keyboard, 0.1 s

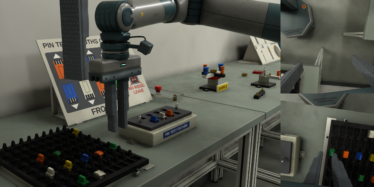R -55 271 763, 1 100 0, -67 1 -74, 23. L -102 59 284, 0 100 0, -46 0 -89, 128. Base. Camera 344, 0 24 97, 100 0 0

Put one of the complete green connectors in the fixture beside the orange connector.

R> f5 s1
